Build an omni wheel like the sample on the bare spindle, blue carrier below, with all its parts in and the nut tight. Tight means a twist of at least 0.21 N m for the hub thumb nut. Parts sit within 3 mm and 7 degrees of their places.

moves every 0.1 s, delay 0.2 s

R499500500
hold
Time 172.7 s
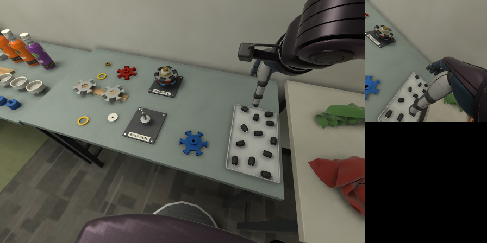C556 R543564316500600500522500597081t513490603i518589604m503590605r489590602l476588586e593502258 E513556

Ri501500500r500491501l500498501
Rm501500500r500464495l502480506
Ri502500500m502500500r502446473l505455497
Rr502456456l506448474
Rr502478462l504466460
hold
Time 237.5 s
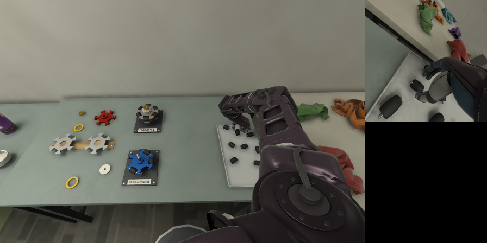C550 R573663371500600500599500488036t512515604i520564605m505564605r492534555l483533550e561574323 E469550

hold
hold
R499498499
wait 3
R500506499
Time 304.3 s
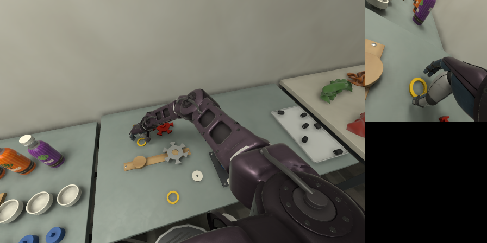C550 R447666356500600500403500525058t513504605i520575605m505574605r492534556l482533550e512578325 E469550

R501513501
R500510500
R499507499
R499505499
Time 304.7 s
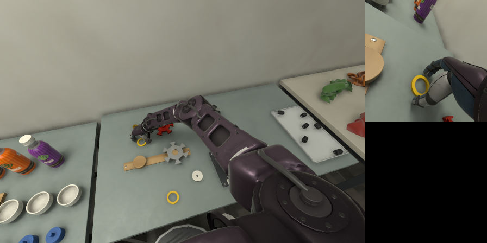C550 R448669356500600500403500525058t513504605i520575605m505574605r492534556l482533550e512583322 E469550

hold
Rm500501501
Rt499501500
Rm500502501
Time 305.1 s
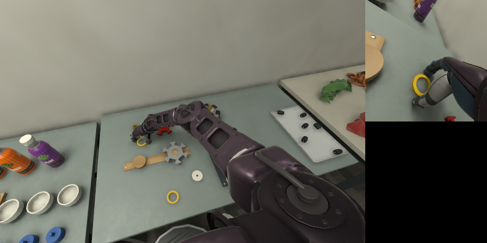C550 R447671357500600501403499525058t513504605i520574605m505574605r492534556l482533550e510586321 E469550

Rt499506500i500496500m500496501
Rm500495500
Ri500495500
Rt500505500i500495500m500495500
Rm500495500
Rt500505500m500495500
R501504498t500506500i500495500
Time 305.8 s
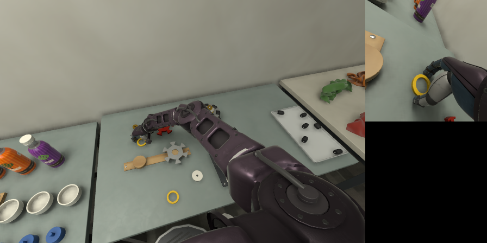C550 R447671357500600501403499525052t512506604i520571605m505569605r492534556l482533550e511586321 E469550

Rm500496500
Rt500501500m500500501
Ri500495500
Ri500495500m500501500
Ri500495500
hold
Ri499495500
hold
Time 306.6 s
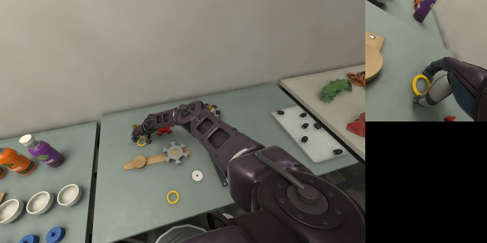C550 R447671357499600501403499525048t513506604i520568605m505566605r492534556l482533550e511586321 E469550

R501503498
R501498498i500495500
R501492498
R500487499t500502500i500499500
R499487499t501508500i499498500m500498500r500500499l500500499
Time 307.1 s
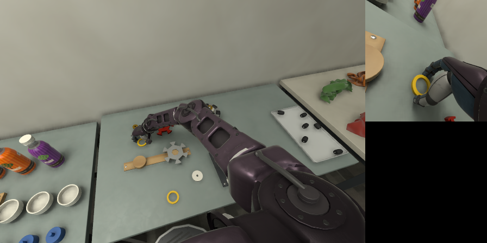C550 R448670357500600500403500525047t512506604i520565606m505567605r492534556l482533550e511585321 E469550

R499492498t501511499i499497499m500496499r500500497l500500498
Rl501500498
Rt500509500i500494499m500495499l501500498
Rr500500498l501500498
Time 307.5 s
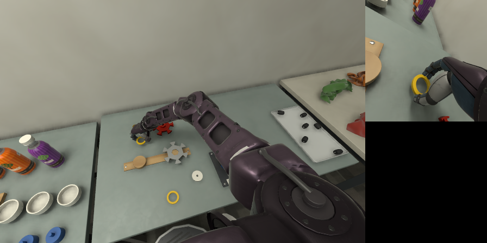C550 R447666356500600500403500525044t513509604i520566605m505566605r492534554l482533549e512580324 E469550

R501498499r500500498l500500498
R510492500500497500500r500500498l500500498
R521484502500493500500
R535479503500490500500r500500498l500500498
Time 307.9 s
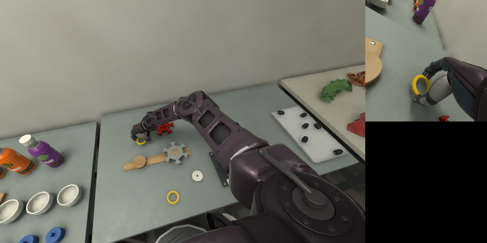C550 R449665357500600500403500523044t512508605i520564605m505565605r492533551l482533547e514578325 E469550

R545478503501488500500
R550479502501486501500
R551480500500485501500
R553481497500484500500t501510499r500501499l500501499
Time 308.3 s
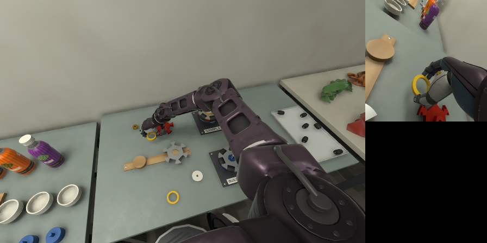C550 R464658358500600502400500509044t512508605i520564605m506565605r492533550l482533545e527573329 E469550

R553481495500482500500
R555481493500481500500
R555481490500481500500
R554481488500481500500r499501499l500501499
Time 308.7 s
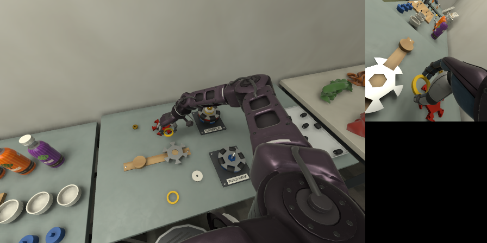C550 R489649357498600502402499482044t512509604i520565605m506565605r492534549l482534544e553568328 E469550

R554482487500480500500
R554484484499480500500
R554486480499480500500
R554487477500481500500
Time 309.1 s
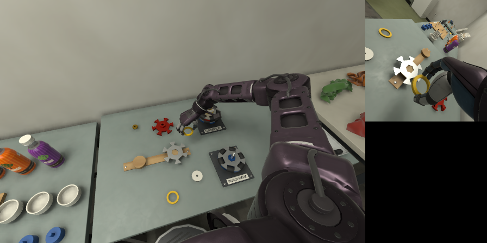C550 R509642353497600503409499458044t512509604i520565605m506565605r491535548l482535543e565564324 E469550

R554488476500481500500
R551490474500482500500
R548492472499484500500
R546497470499485499500
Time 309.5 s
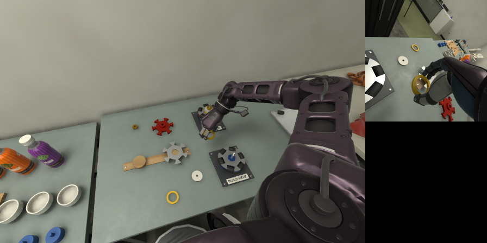C550 R534636343496600502426498433044t512509604i520565605m506565605r491535548l482535543e583560313 E469550

R543503470499486499500
R534512474499488500500
R523521480500490500500
R513532489500493499500
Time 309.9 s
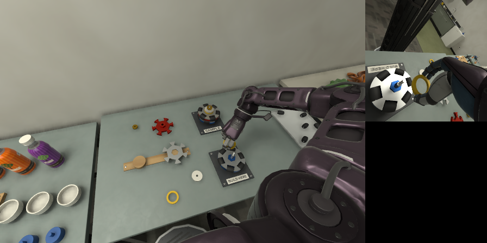C550 R550637332495600501439498421044t512509604i520565605m506565605r491535548l482535543e591558305 E469550

R504537497
R500534500
R499526499500499500500
R499514499
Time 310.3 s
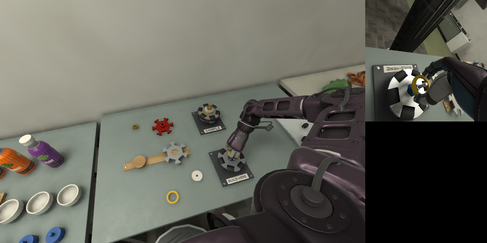C550 R555652329495600500446498416044t512509604i520564605m506565605r491535548l482535543e588563308 E469550

R499504499
hold
hold
R499501500
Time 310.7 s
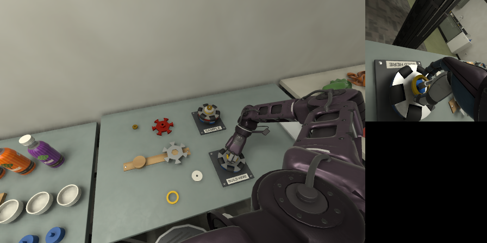C550 R555656329495600500447498415044t512509604i520564605m506565605r491535548l482535543e586565309 E469550

R499503500
R498503499
R498503499
R499503499
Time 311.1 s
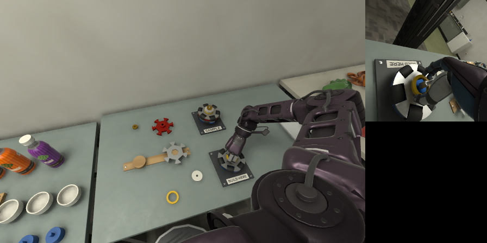C550 R555657329495600500447498415044t512509604i520564605m506565605r491535548l482535543e586565309 E469550

R499503500
R499502500
hold
hold
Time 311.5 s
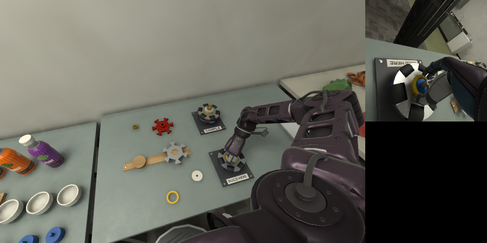C550 R555658329495600500447498415044t513509604i520565605m506565605r491535548l482535543e585566310 E469550

Rt501505500i499497500m500498500
Rt501500500i500500501m500499500
Rt500498500i500502500m500502500
Rt500496500i500504500m500504500
Rt500495500i500505499m500505500
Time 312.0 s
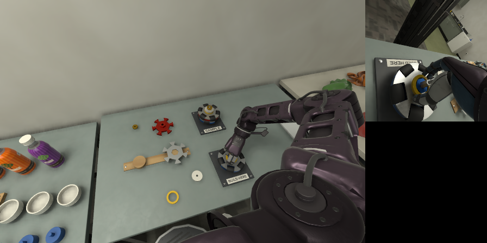C550 R555658329495600501447498415045t513508604i520565606m506566605r491535548l482535543e585566310 E469550

hold
hold
Rt500497500
Rt500497500
hold
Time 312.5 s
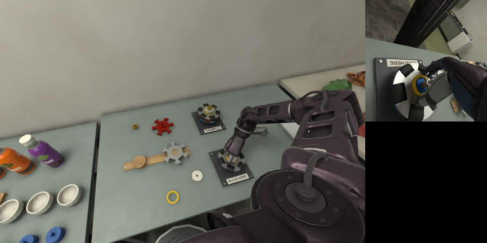C550 R555658329495600501447498415055t513503604i520570605m506571605r491535548l482535543e585566310 E469550

hold
R499500499
R499497499
R499494499
R499489499t500502500i500502500m500502500r500500502l500500501
R499485499t500504500r500498503l501498503
R499487499r500499505l500498504
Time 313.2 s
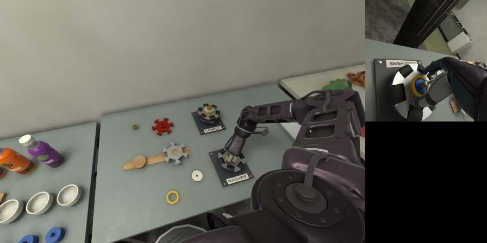C550 R555656328495600500447498415057t513502604i520570605m506571605r491535548l482535543e586565310 E469550

R499494499l500499502
R500498500r500500502l500500501
Rr500500502l500500501
hold
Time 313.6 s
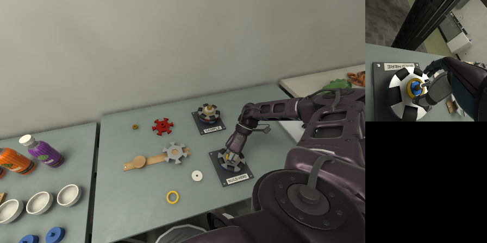C550 R555652328495600500447498415055t513505604i520572605m506573605r491534552l482533547e588563308 E469550

R498497502500504500500t500504500i499497500m500498500r500500502l501500503
R495493507500509500500t500516499i499492500m500492499r500501500l501500501
R490491515500514499500t500506500i500496500m500497500r500500501l501500502
R483492524500518499500t501519497i500490499m499490498r500500499l500500499e492499509
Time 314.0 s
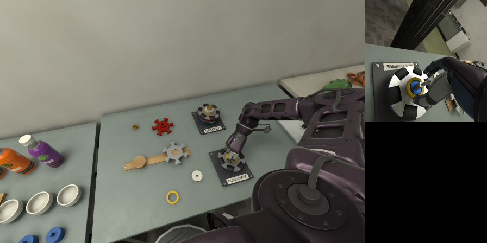C550 R555652329495600500443498418052t513507604i520571605m506572605r491534554l482533549e588563308 E469550

R476494531500519500500t500495500i500502500m500501500r500500501l500500501
R473496534500519500500r500500501
R472499533500520499500m500505501
R471499530500519499500m500502501
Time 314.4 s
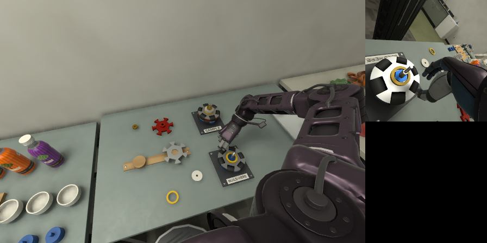C550 R547648340496600501424498434035t513518604i520565605m505565604r491534555l482533549e585562311 E469550

R469499529500519500500
R466500529501519500500
R466501528501519500500
R466502527501519500500
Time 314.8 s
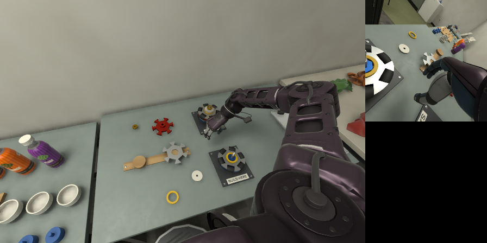C550 R534648354497600501409498459046t513510604i520568605m505569605r491534555l482533550e577565317 E469550

R465502525500520500500
R464502523500519499500
R462502522500519500500
R462502520501519500500
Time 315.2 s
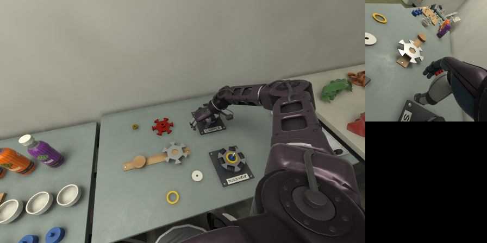C550 R520649365498600501401499486046t513510604i520568605m505569605r491534556l482533550e568568322 E469550

R462502518501519500500
R461503517501520499500
R460505515500520499500
R459506513500519500500
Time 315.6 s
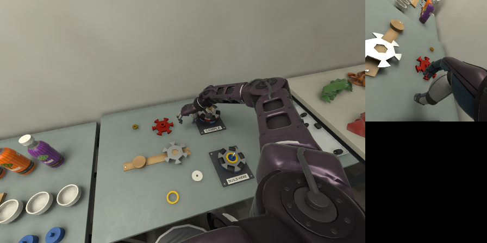C550 R504651374499600501401499514046t513510604i520568605m505569605r491534556l482533550e558569326 E469550

R459507511501519500500
R461508510501519500500
R462511508500519500500
R464513505500519500500
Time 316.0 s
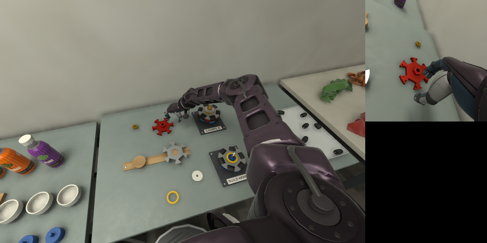C550 R487654379500600501409500541046t513510604i520568605m505569605r491534556l482533550e543570329 E469550

R471514502500518500500
R482515501501516499500
R492513500501512499500
R497506499
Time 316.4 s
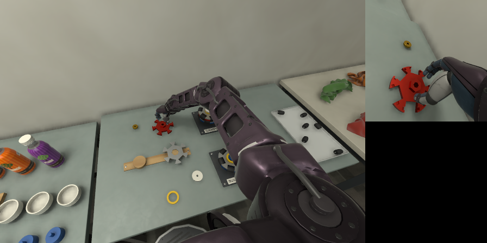C550 R474659382500600500423500564046t513510604i520568605m505569605r491534556l482533550e525572329 E469550

hold
hold
R501504499
R501510500
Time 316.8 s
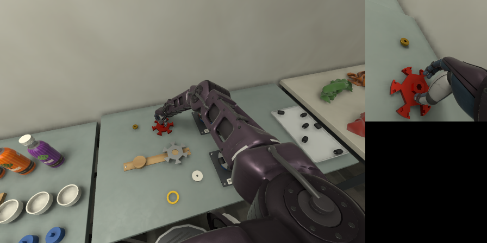C550 R472662382500600500428500570046t513510604i520568605m505569605r491534556l482533550e519573328 E469550

R501511500
R501509499
R501506498
R500504498
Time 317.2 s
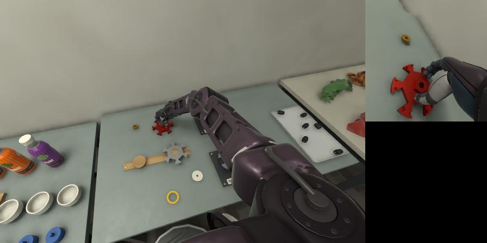C550 R473666382500600500428500570046t513510604i520568605m505569605r491534556l482533550e519578326 E469550

hold
R500500499
hold
hold
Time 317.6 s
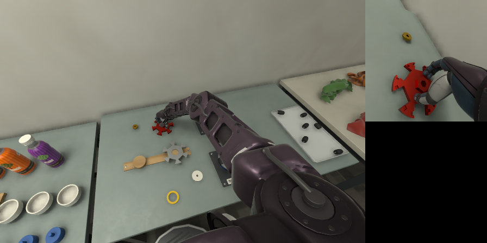C550 R473668382500600500428500570046t513510604i520568605m505569605r491534556l482533550e518580325 E469550

Rt500506500i500495500m500495500
hold
Ri500495500m500495500
Rt500504500i500496500m500495500
Rt500504500i500496500m500495500
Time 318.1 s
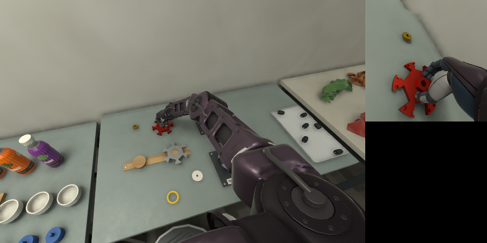C550 R473668382500600500428500570037t513515604i520564605m505564605r491534556l482533550e518580325 E469550

Ri500496500m500495500
Rt500503500i500496500m500495500
Rt500504500i500496500m500499500
Rt500499500i500496500
Rt500505499i500498500m500496499
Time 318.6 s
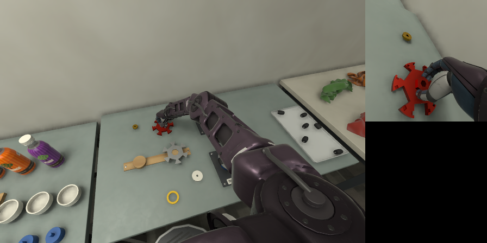C550 R473668382500600500428500570028t513519605i520559605m505559606r491534556l482533550e518580325 E469550

Rt501516496i499493498m500490497r500500498l500500499
Rt502527490i499488496m499486494l501500498
Rt503529489i499487496m499486494r500500497
R499496499t503529489i499486496m499485494l501500498
R499483499r500500498l500500498
R499468499r500500498l500500498
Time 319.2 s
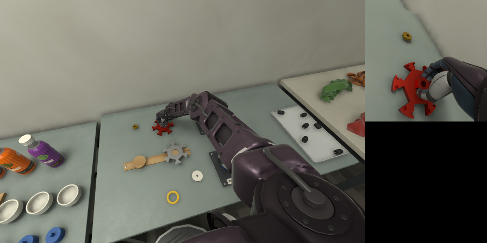C550 R473668382500600500428500570024t513521604i520557605m505557605r492534553l483533548e518580325 E469550

R500459499r500500498l500500498
R500459499499500501500
R500472500r500500498l500501498
hold
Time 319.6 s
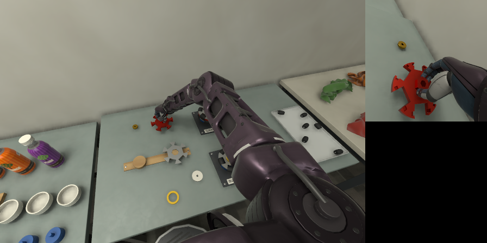C550 R473653382499600500428500570024t513521604i521557605m505557605r492534551l482533545e521564330 E469550

R499497499
Rr500501498l500501499
hold
R500497498
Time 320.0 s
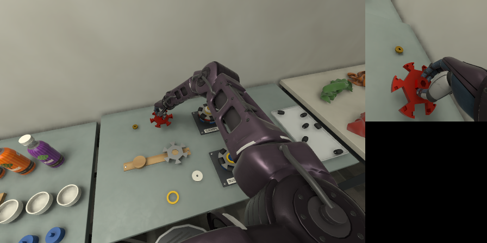C550 R473650383499600500428500570024t513521604i521557605m505557605r492534549l482534544e522561330 E469550

R500490500500499500500
R500484501
R500487500
hold
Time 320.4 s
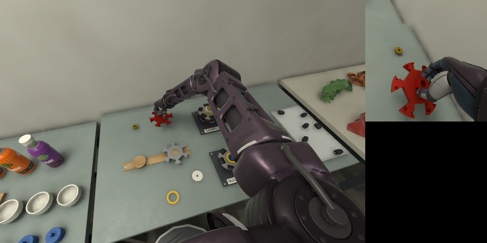C550 R473648383499600500428500569024t513521604i521557605m505557605r492535548l482535543e523560330 E469550

hold
hold
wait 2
B498496501
B494489503
